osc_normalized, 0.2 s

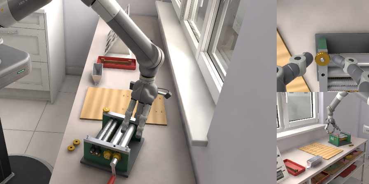R 635 261 146, 0 0 -100, 9 -100 0, 37, tips 0 -31 176, 30 125 157, 0 29 178, -30 124 157. Base. Camera 961 -597 858, -32 78 -54, 89 44 10

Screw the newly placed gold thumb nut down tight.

[0.000, 0.000, 0.000, 0.000, 0.000, 0.000, 0.65, 0.000, 0.029, -0.001, 0.000, 0.000, 0.000, 0.000, -0.030, 0.001, 0.000, 0.000, 0.000, 0.000, 0.000, 0.000]
